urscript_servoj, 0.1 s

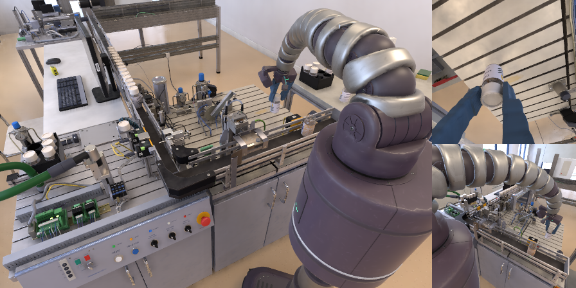R joints 56 31 10 7 8 15 -21, 309 -726 912, 16 -27 -95, 87 50 0, 42. Torso joints 405. Camera 219 498 1604, 24 -73 -64, -95 -31 -1
servoj([0.9816, 0.5353, 0.1735, 0.1152, 0.1468, 0.2558, -0.3666])
rq_move(162)
set_torso([0.405])

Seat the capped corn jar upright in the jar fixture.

servoj([0.9749, 0.5199, 0.1811, 0.1219, 0.1209, 0.2640, -0.3607])
rq_move(183)
